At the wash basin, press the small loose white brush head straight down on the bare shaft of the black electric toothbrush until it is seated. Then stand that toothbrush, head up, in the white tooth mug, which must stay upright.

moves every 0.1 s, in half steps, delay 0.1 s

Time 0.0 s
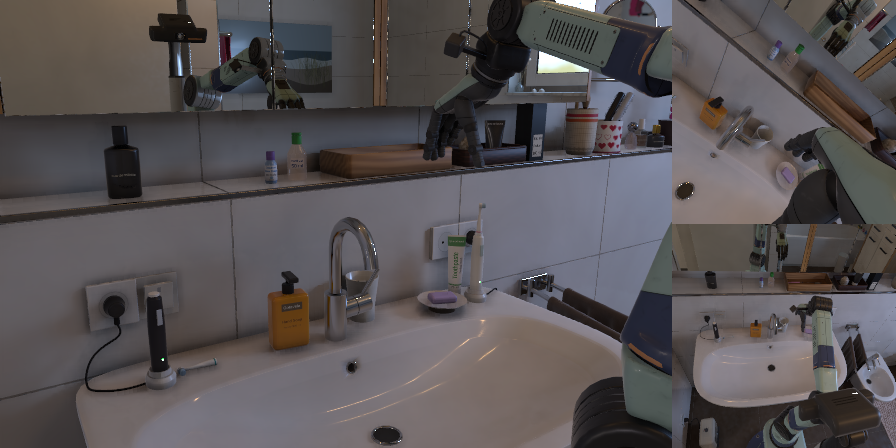C513 R551527485500600500448500585096t515488623i521606624m504606625r487607622l472604602e601502377

hold
Rm500498500
Ri498500500m500481499r500489501l500498501
Ri496500500m500456485r500458494l502476507
Ri495500500m502444462r502436467l506446496
Rm502457456r503448447l507438468
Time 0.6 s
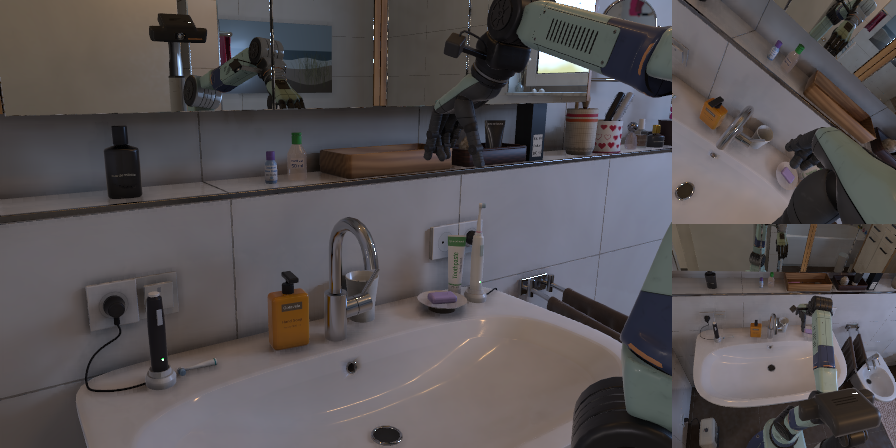C513 R551527485500600500448500585087t515488623i518605624m504574618r487579621l473591608e601502377

Ri498500500m502481468r502477454l504461454
Rr501496475l502488462
Rm500499494r500500493
Rt500501500i499499500m500500495r500499497l501500495
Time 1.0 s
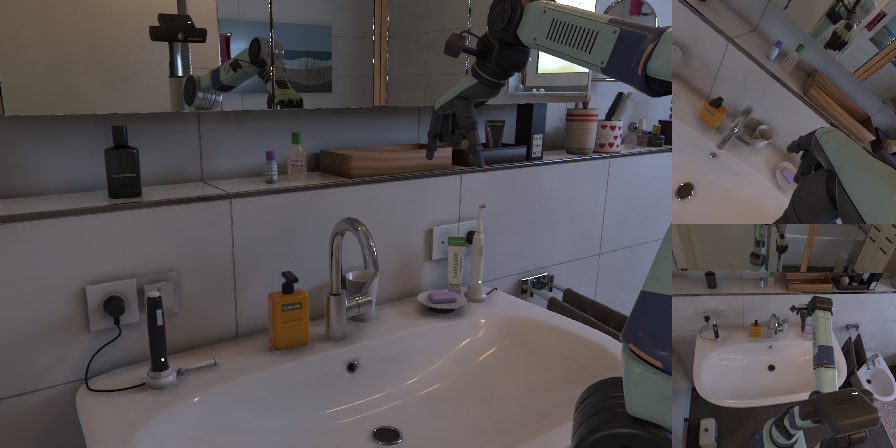C513 R551527485500600500448500585072t515488623i516605624m506543578r490540568l479539562e601502377

R487508501t500511501i499489501r500500498l500500498
R468518501t500512501
R440534502t500514499i500485496l500500499
R415546505t500512494i500487489
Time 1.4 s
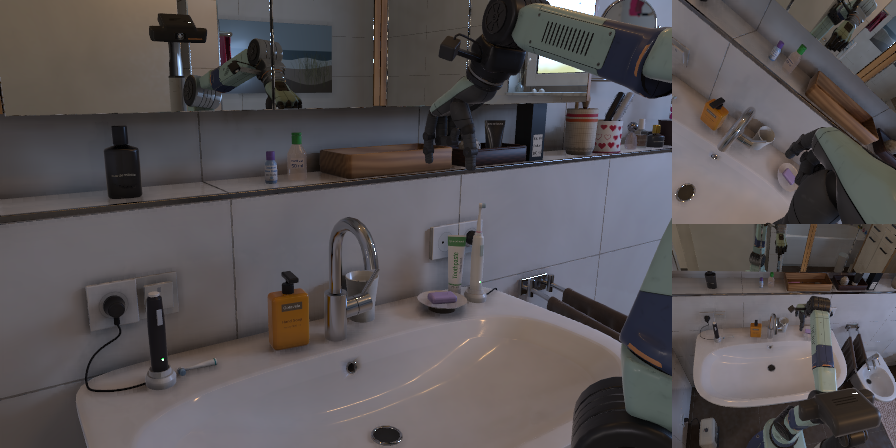C513 R548529485500600500448500585056t515498624i515595625m506544574r490540566l478539560e601502378

R396558507t500513486i501486483
R383564508t500511485i501489487
R376568507t501511488i502490493
R373570505t502512494i502490498
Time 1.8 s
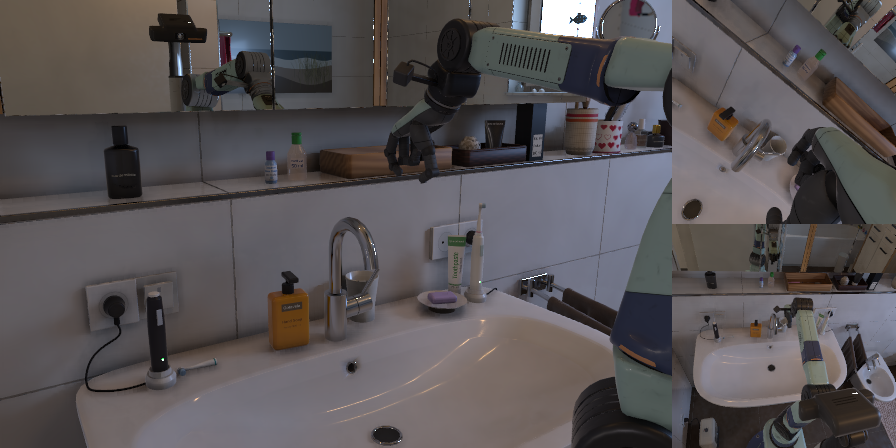C513 R531538486500600500448500585031t516514610i516577608m506544574r490540566l478539560e594501381

R373572505i501495500
R374570507t500504499i500495500
R374570507i500497500
R374570507
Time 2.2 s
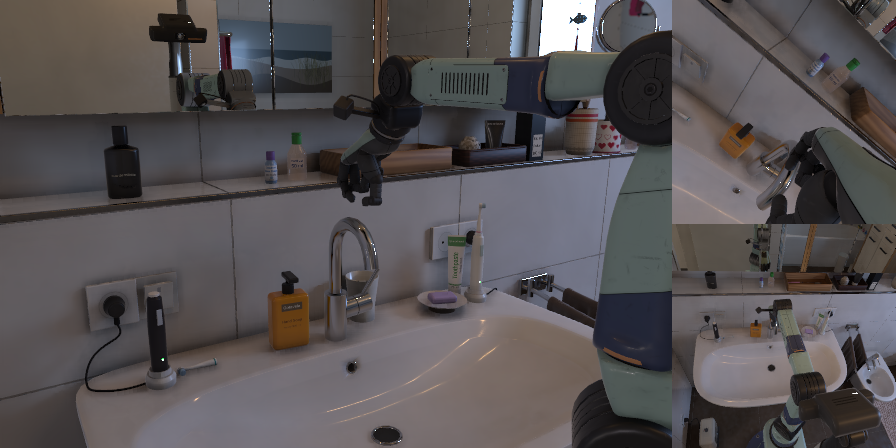C513 R509550487500600500448501585017t517524606i517569608m506544574r490540566l478539560e583500386

R373572505t500502500
R373572505t501504500
R376574507t501504499i501494498m500500499r500500499l500500499e398520527
R376578507t501501500i500499500m501500500r500501500l501500500
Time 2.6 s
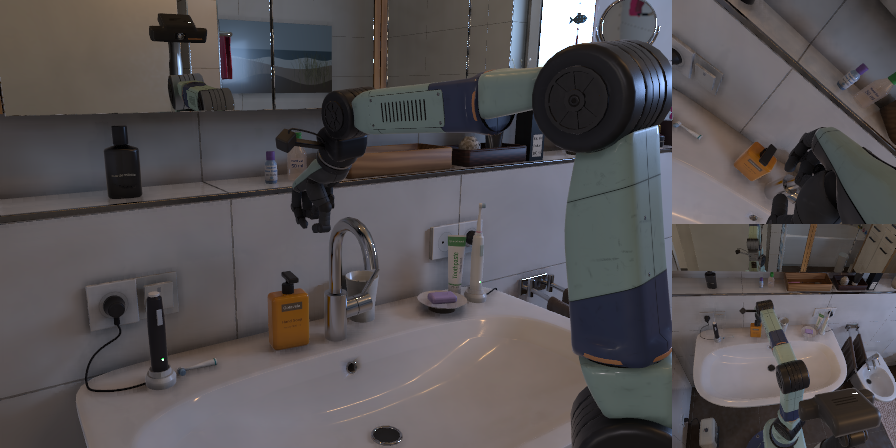C513 R488562488500600500448501585014t517526606i517567608m506543574r490540566l478539560e567501391

R381582507t501505498i501494498m500500499r500501499l501500499
R382584506t500500501i499503501m500500501r500500501l501500500
R389590505
R393596506
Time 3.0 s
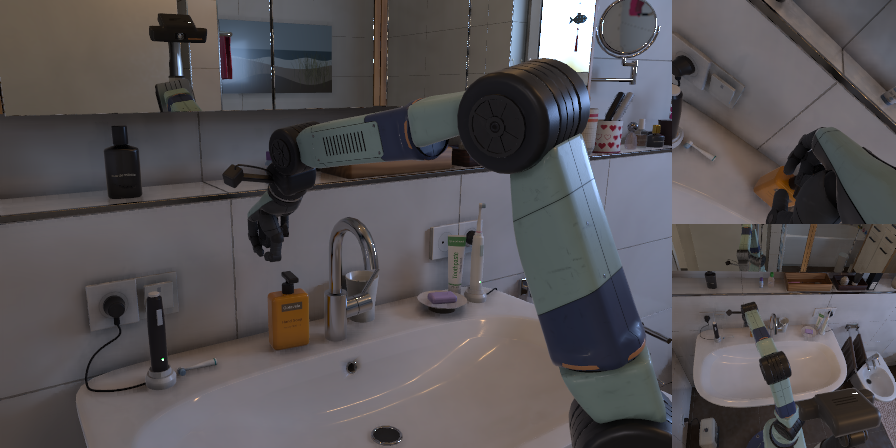C513 R468575489500600500448501585010t518529606i518564607m506543574r490540566l479539559e550506396

R402606506t500499500i500501500
R415616505
R429618503
R443616503
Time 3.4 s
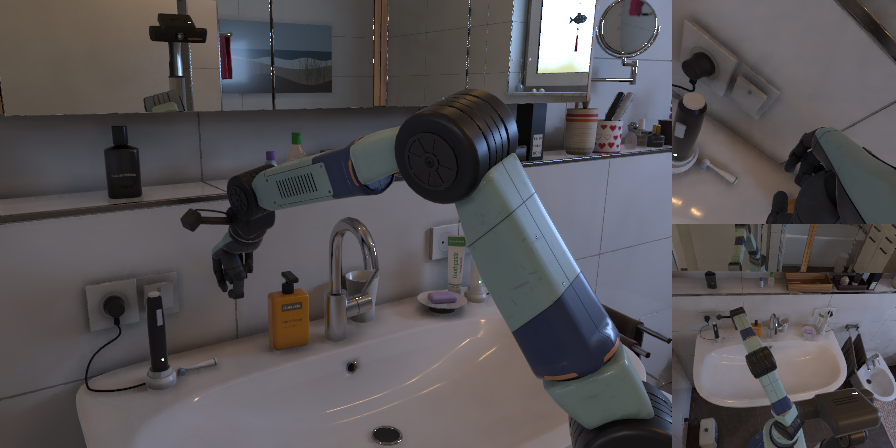C513 R451596490501600500448501585013t517528606i517567608m506543574r490540566l479539559e531516402

R455600502
R466582502
R477554502
hold
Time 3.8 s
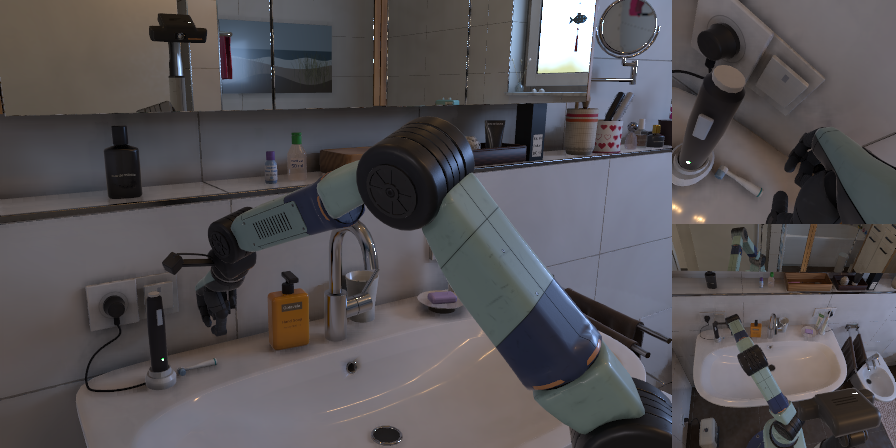C513 R445609491500600500448500585013t517528606i517567608m506543574r490540566l479539559e524522404

R496510500
hold
hold
hold
R497516497
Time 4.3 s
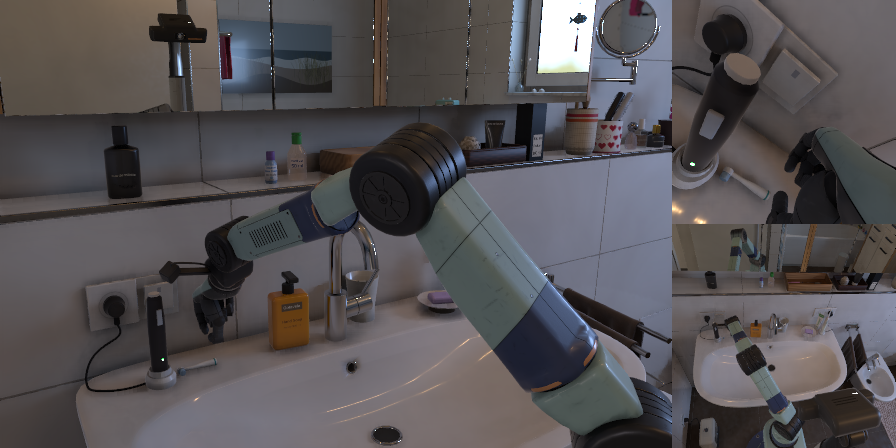C513 R444612491500600500448500585013t517528606i517567608m506543574r490540566l479539559e522524405

R491532495
R487550490
R487554490
R490552491
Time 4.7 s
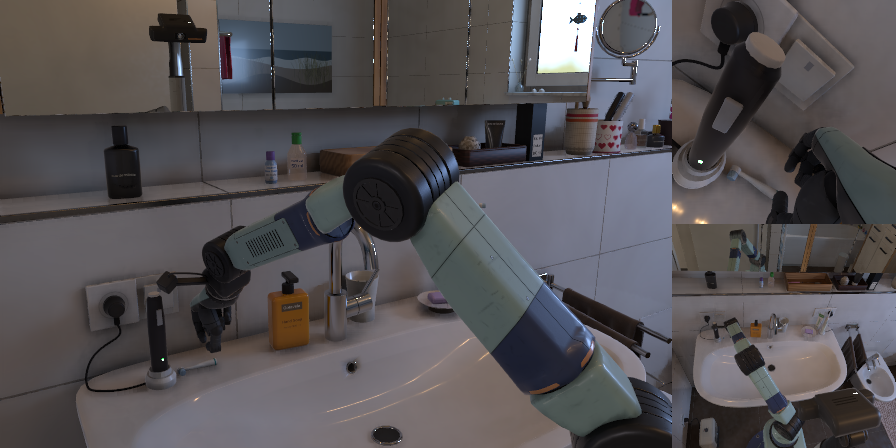C513 R442617490500600500448500585013t517528606i517567608m506543574r490540566l479539559e520525405

R494542496
R497534497
R500526500
R500516500
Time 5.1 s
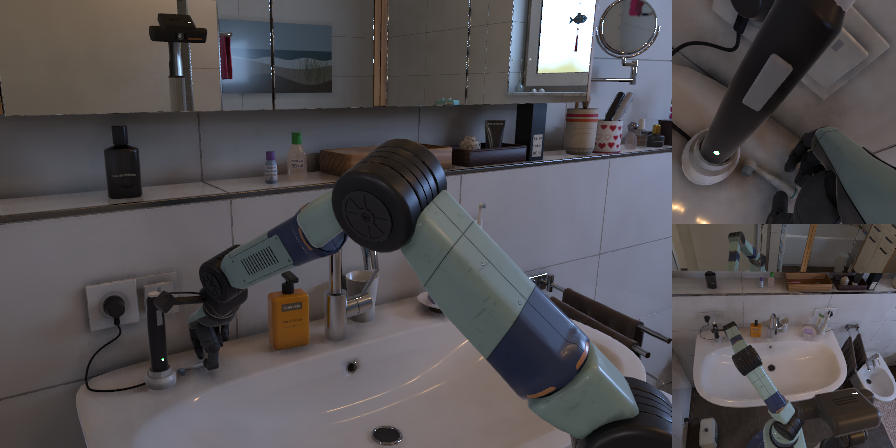C513 R441624489500600500448500586013t517528606i517567608m506543574r490540566l479539559e517528405

hold
hold
R500502500
hold
hold
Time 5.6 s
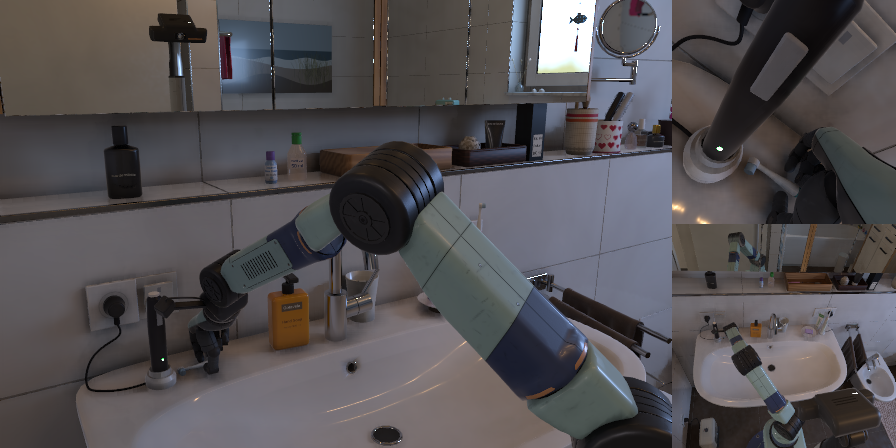C513 R441625489500600500448500585013t517528606i517567608m506543574r490540566l479539559e517529405

Rt500505500i500495500
hold
hold
Ri501495500
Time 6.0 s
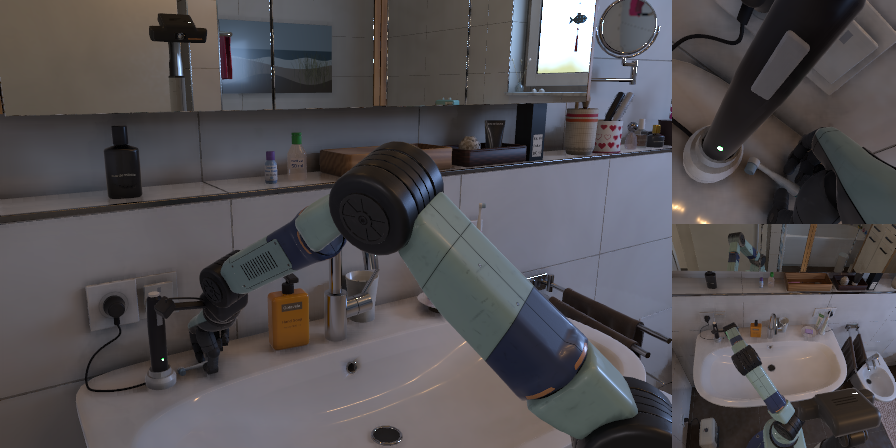C513 R441626489500600500448500585007t517531606i518563608m506543574r490540566l479539559e516529405

Rt500501500i501495500
Rt500497500i501495500
Rt500496500i500495500
Ri500495500
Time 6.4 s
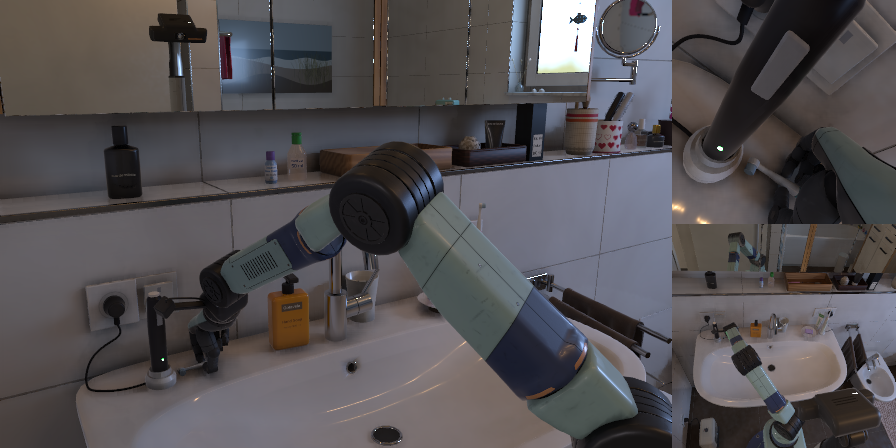C513 R441626489500600500448500585004t517531606i519558608m506543574r490540566l479539559e516529405

Ri500495500
Rt500501500i500499500
R500500500t500504499i500498498m500500499r500500499l500500499
Rt501505499i501497498m500500497r500500497l500500497
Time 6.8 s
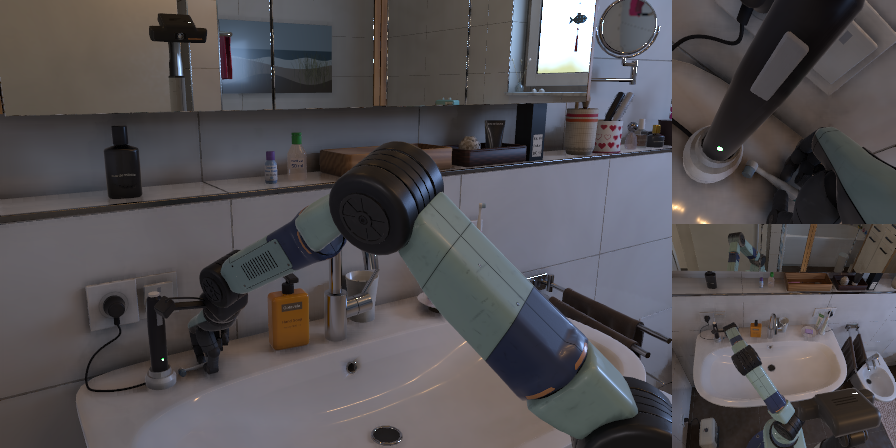C513 R441625489500600500448500585004t517529606i519554608m506543574r490540566l479539559e516529405

hold
Rt500503499i501496498m500500497r500500497
R500498500m500500497r500500497l501500498
R500490500499500503500m500500497l501501498
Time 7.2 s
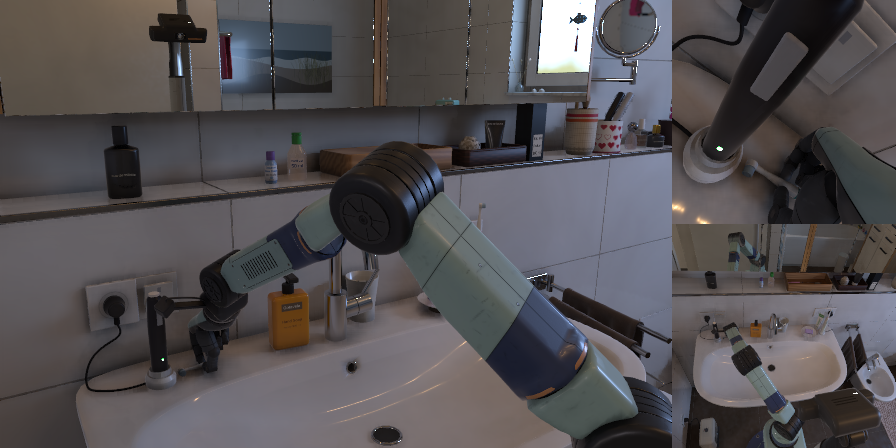C513 R441625489500600500448500585001t518533606i519554608m506543571r490540563l479539556e517529405

R502478499501502506500m500500497r500500497l500501498
R504468498500508515500
R505464498500512524500m500500497r500501498l500500498
R507458497500516535500
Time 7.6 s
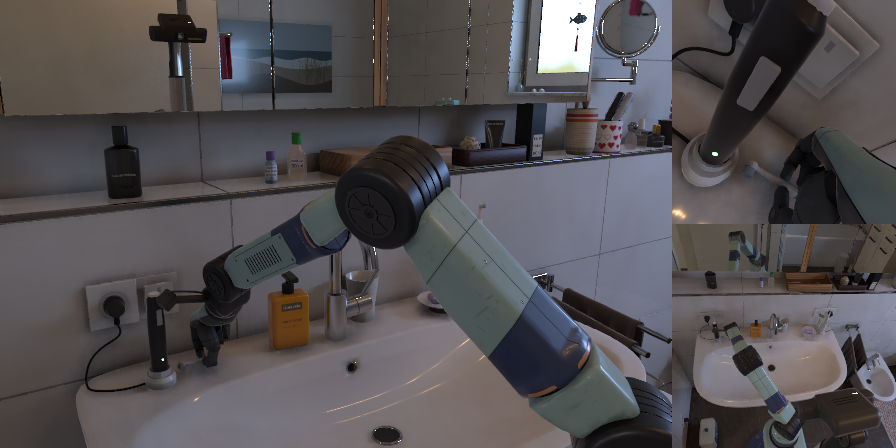C513 R441622489495600500450497587001t518533607i519554608m506543568r490540560l479540554e518527405

R508454494500518539500
R506448493500520544500m500501498r500501499l500501499
R502444490496520545500
R498440490494520546500
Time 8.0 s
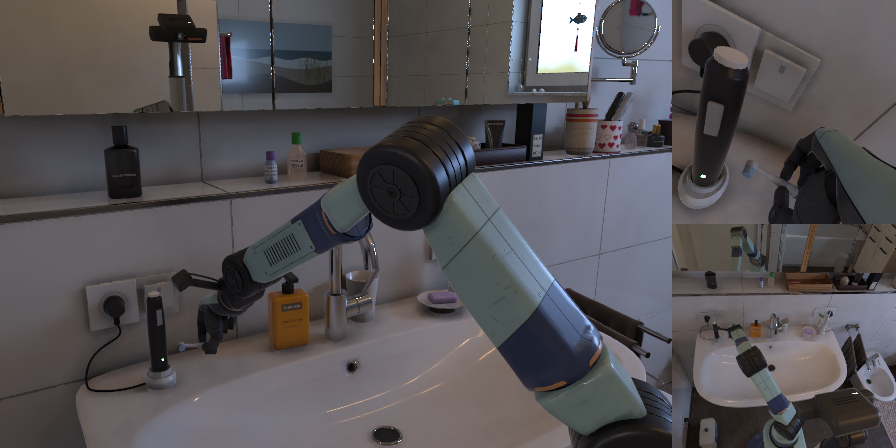C513 R442614488473596502461487591001t518533607i519554608m506544565r490541559l479541553e524522402

R494438492492520545500r499501499
R492436491492518545500
R489436490492518545500
R486434489492516547500
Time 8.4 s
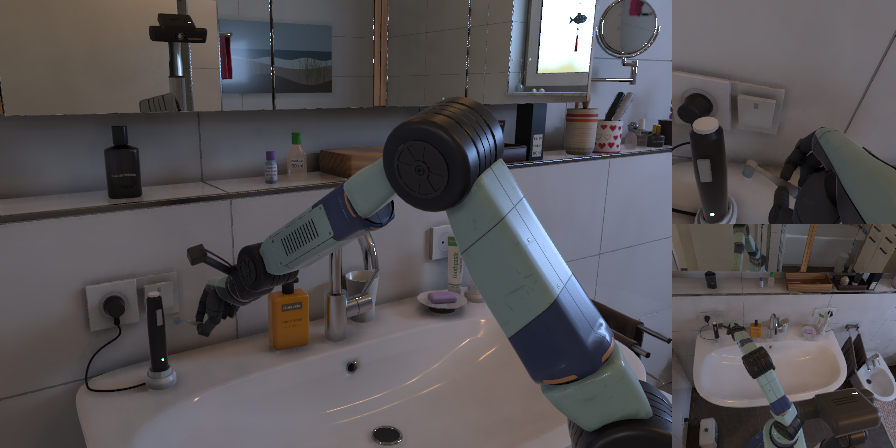C513 R440603486449586502476483596002t518533607i519554608m506544564r490542558l478541552e531516400

R486436489490516546500
R484434489491516548500
R486436489490516546500
R484436489490516546500
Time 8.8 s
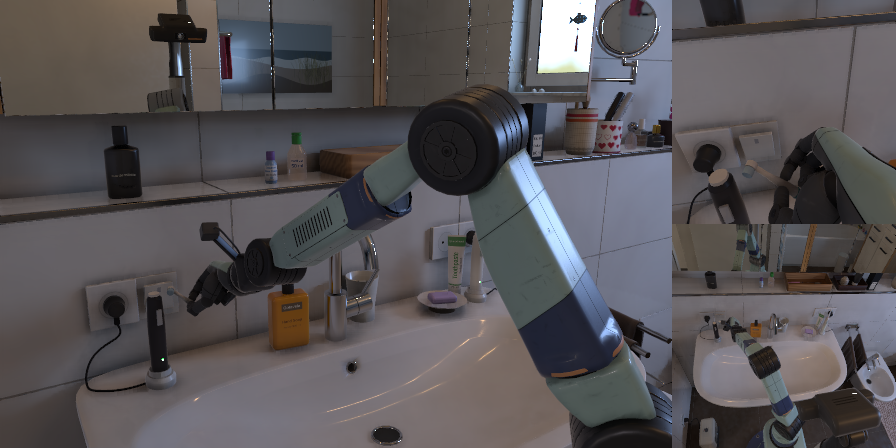C513 R436592484428569504490484598002t518533607i519554608m506544564r490542558l478541552e537512401

R484436489490516546500
R484438488492516547500
R483440486492516547500
R480446485492516547500
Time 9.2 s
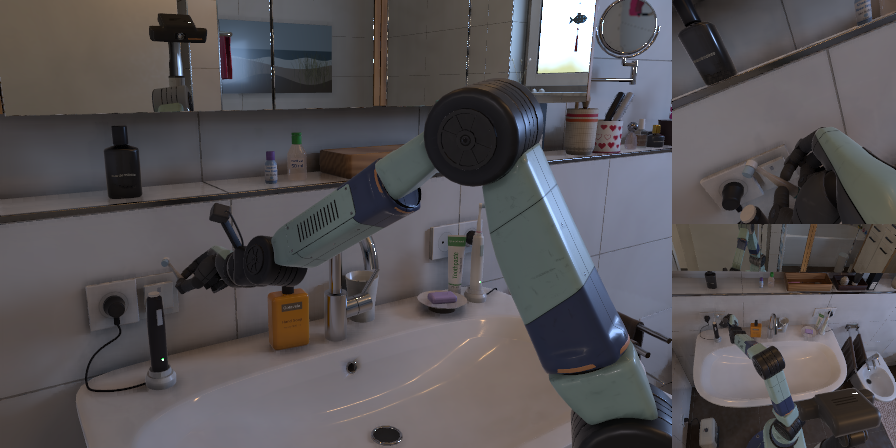C513 R433579482411545509504488599002t518533607i519554608m506544564r490542558l478541552e542510401

R477456482492514547500
R471470478492512547500
R466484478495512548500
R465496474495510544500
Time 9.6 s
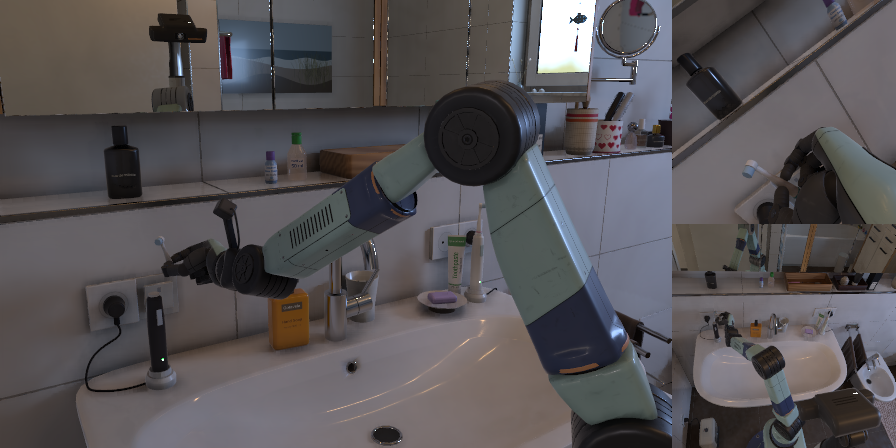C513 R429572480404523514513494599002t518533607i519554608m506544564r490542558l478541552e541511401

R465508476497508538500
R475516483498506529500
R482524488500504520500
R491520495
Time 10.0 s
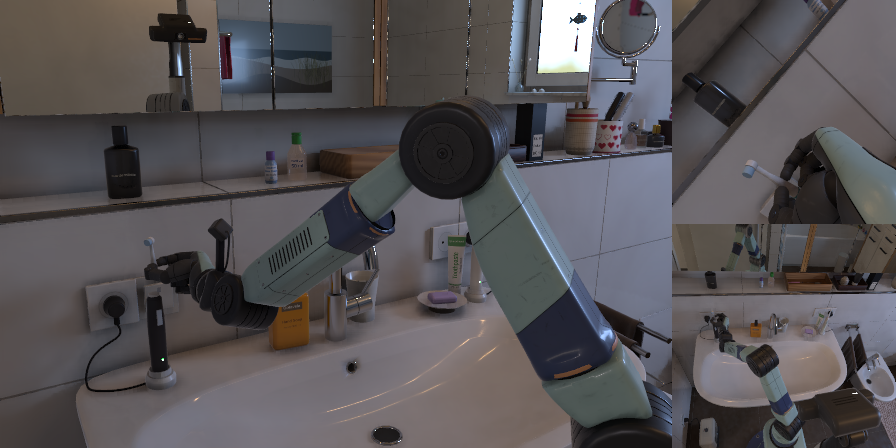C513 R423573476402502519519500598002t518533607i519554608m506544564r490542558l478541552e533515404

R496514495500500504500
R499504498
hold
hold
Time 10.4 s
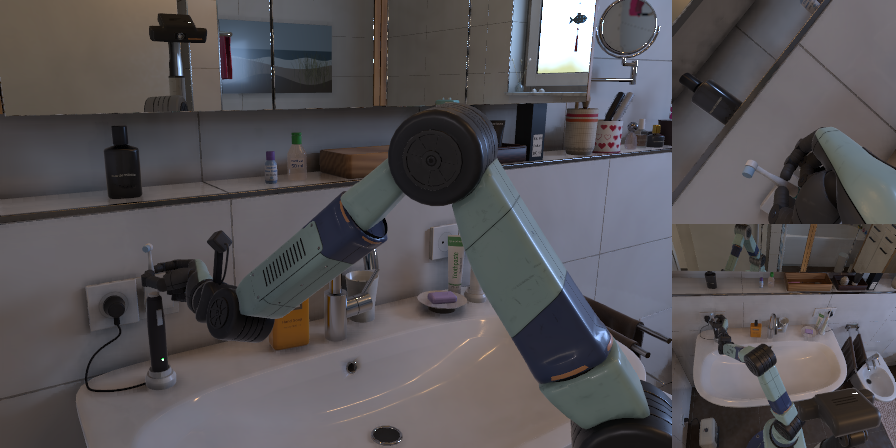C513 R423574476402500519519500598002t518533607i519554608m506544564r490542558l478541552e532516404

R500504500498500501500
R500510500496500500500
R502514499
R503516501496500500500
R503514501
R501512502
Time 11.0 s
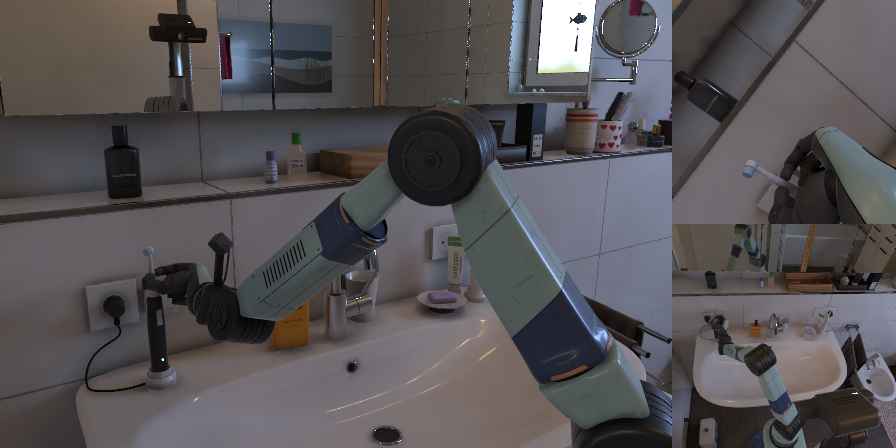C513 R423576476402500519519502598002t518533607i519554608m506544564r490542558l478541552e532517404

R500512500t500502498i500496499
R500512500
hold
hold
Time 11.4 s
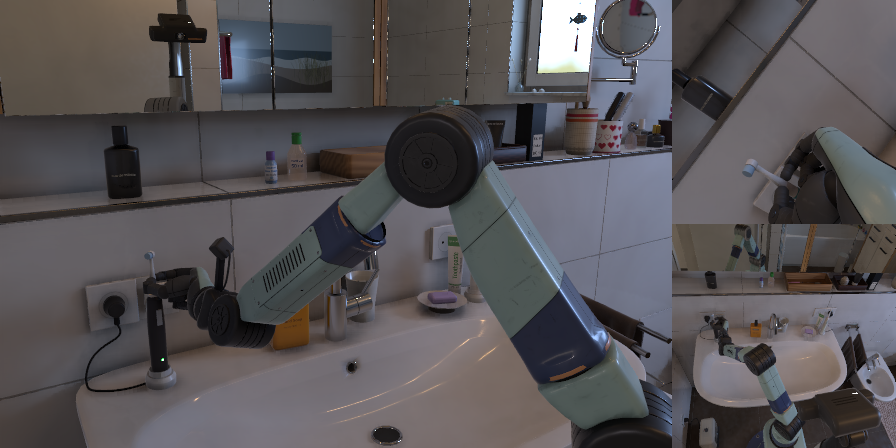C513 R423578476402500519519503598001t518533606i519555609m506544564r490542558l478541552e531517405

hold
R500500500
R500494500
R500490500
R500488500
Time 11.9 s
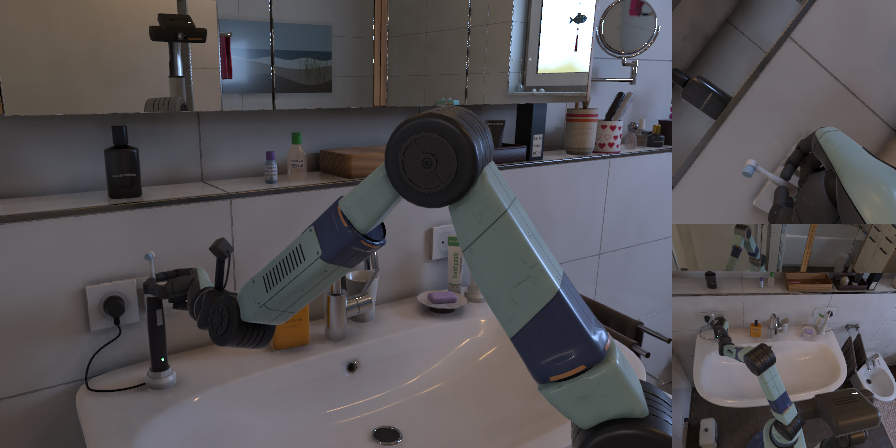C513 R423578476402501519519503598001t518533606i519554609m506544564r490542558l478541552e531517405

R500488500
hold
hold
hold
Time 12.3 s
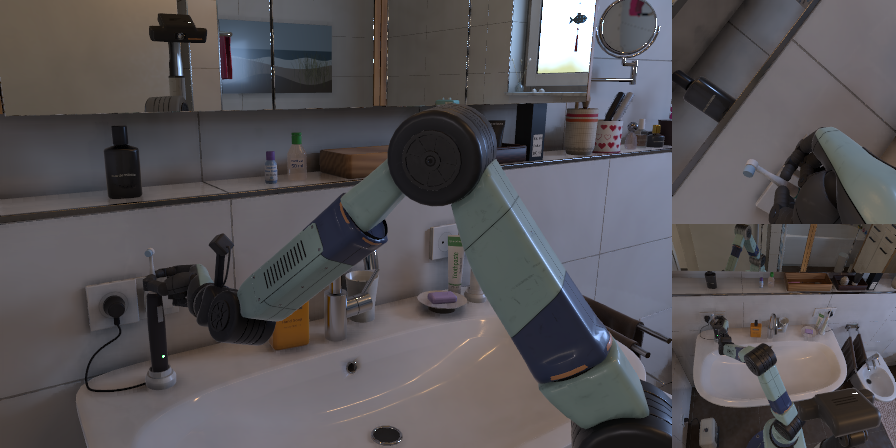C513 R423577476402500519519503598001t517533606i519555609m506544564r490542558l478541552e532517405

hold
R500476500
R503452501
R511418506
R524396514i501495497
